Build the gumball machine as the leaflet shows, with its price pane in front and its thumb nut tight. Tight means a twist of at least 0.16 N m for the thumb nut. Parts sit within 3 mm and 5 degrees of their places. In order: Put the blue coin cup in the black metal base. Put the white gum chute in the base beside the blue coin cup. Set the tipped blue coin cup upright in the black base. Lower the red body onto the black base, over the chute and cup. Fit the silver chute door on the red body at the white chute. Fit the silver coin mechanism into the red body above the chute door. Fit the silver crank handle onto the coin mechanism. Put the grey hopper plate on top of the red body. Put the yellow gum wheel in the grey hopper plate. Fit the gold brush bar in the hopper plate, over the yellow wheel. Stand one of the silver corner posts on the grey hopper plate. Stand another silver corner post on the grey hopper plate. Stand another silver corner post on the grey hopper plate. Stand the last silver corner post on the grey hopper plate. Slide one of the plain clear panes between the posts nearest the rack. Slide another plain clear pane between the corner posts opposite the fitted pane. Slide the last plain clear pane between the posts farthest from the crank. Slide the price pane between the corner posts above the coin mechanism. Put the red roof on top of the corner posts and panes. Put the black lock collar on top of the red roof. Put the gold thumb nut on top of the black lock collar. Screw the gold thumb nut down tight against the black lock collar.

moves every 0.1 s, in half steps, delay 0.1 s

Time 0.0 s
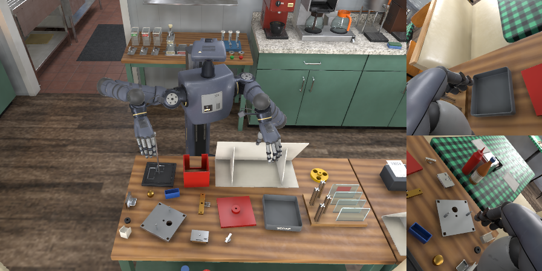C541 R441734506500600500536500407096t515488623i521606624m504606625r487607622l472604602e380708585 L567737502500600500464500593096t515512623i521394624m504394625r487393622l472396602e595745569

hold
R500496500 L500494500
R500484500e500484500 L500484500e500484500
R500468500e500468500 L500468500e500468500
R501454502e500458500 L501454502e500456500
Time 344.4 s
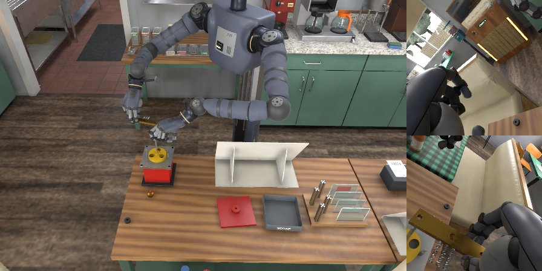C541 R425719534499600495481495402018t515530624i523563625m506563625r490543556l478542551e427687639 L456721495471592475591535524027t516482606i516424607m506456574r490460566l479461560e569671489

R517506492502494496500 L488534507501502507500
R517508492502494496500 L483538508499504508500
R515506490502492496500 L482538509499504508500
R515508490502492496500 L483538508499504508500
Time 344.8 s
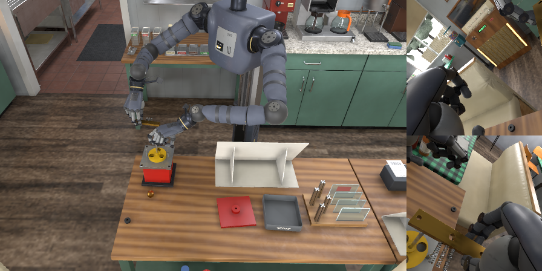C541 R428721532502600496486497401018t515530624i524562625m506563625r490543556l478542551e428687636 L453729497465591476589540522027t516482606i516424607m506456574r490460566l479461560e567678492

R515506490500494497500 L485538510499504508500
R512508490500494497500 L485538510500502510500
R512510490502492496500 L486538508500502510500
R514510492503492497500 L486540511499504508500e493534521
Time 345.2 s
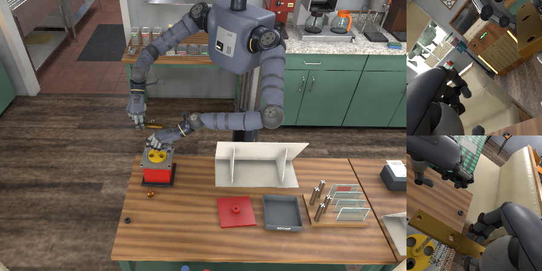C541 R431723530505600498491498400018t515530624i524562625m506563625r490543556l478542551e429688634 L449737499458588477587546520027t516482606i516424607m506456574r490460566l479461560e566686497

R514512492502494499500 L484540513499504508500
R514514489500494497500 L484540513499502508500
R512514490500494497500 L483538511501502507500
R509512492502496499500 L486530508501502507500
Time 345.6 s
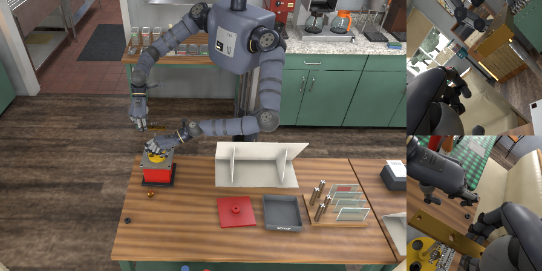C541 R434726527507600499496499400018t515530624i524562625m506563625r490543556l478542551e430688631 L445746501453585478584551517027t516482606i516424607m506456574r490460566l479461560e564694503

R507510497502498499500 L491522505499502506500
R504504499 L495512504
hold
hold
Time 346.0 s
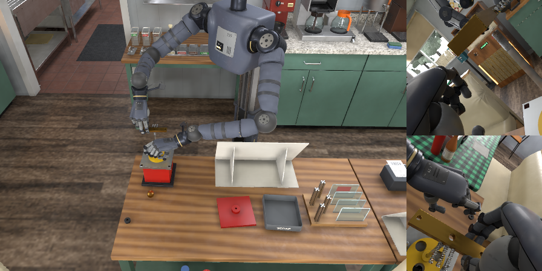C541 R435728527507600500497500400018t515530624i524562625m506563625r490543556l478542551e431689630 L443749502451584478583553517027t516482606i516424607m506456574r490460566l479461560e564698506

hold
R502500499
R503502500498500501500
R501504502
R500506503497502503500
R500506500
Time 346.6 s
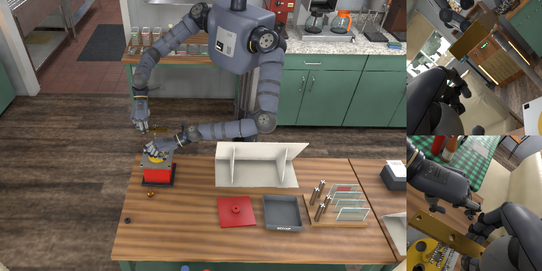C541 R435728527506600499497499400018t515530624i524562625m506563625r490543556l478542551e431690631 L444749502451584478583553517027t516482606i516424607m506456574r490460566l479461560e564698506

R503506500497502500500
hold
R500500500
hold
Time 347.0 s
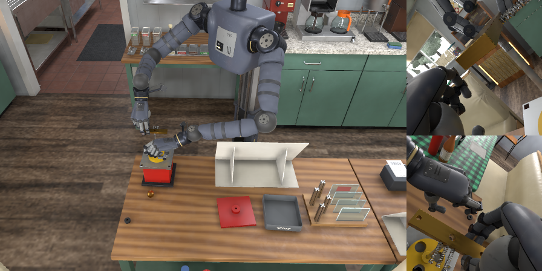C541 R435730527506600497496497400018t515530624i524562625m506563625r490543556l478542551e431690632 L443749502451584478583553517027t516482606i516424607m506456574r490460566l479461560e564698505

hold
R500500500
R500502500
R500504500
R500504503t504528489
R500502503
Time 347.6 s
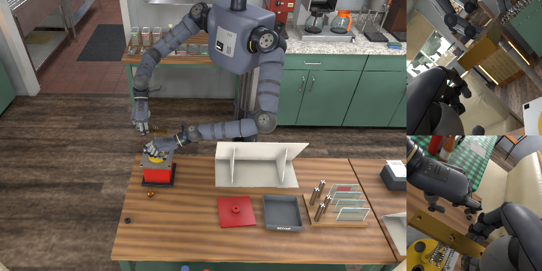C541 R435730527506600497496497400018t515530624i524562625m506563625r490543556l478542551e431691632 L443749502451584478583553517027t516482606i516424607m506456574r490460566l479461560e564698505

R501502502
R500502500
hold
hold
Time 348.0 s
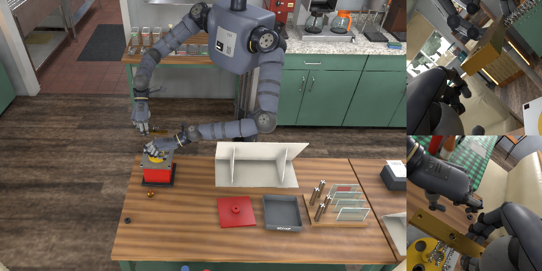C541 R435731527506600497496497400018t516530624i524562625m506562625r490543556l478542551e432691632 L443749502451584478583553517027t516482606i516424607m506456574r490460566l479461560e564698505

hold
R500502500
R500506500
R501508502
R501508502
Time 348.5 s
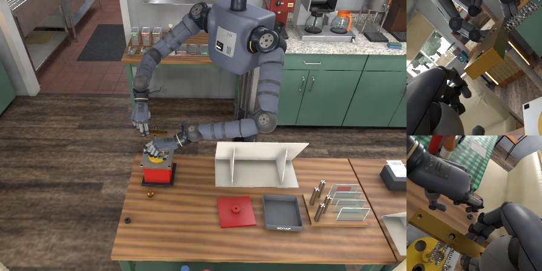C541 R435732527506600497496497400018t516530624i524562625m506562625r490543556l478542551e432691632 L443749502451584478583553517027t516482606i516424607m506456574r490460566l479461560e564698505

R501508502
R501508502
R501508502
R500506500
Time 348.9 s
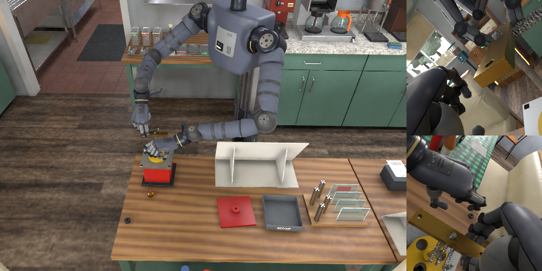C541 R435734527506600497496497400018t516530624i524562625m506562625r490543556l478542551e432692632 L443749502451584478583553517027t516482606i516424607m506456574r490460566l479461560e564698505

R502506499
R502506499
R501506502
R501506502
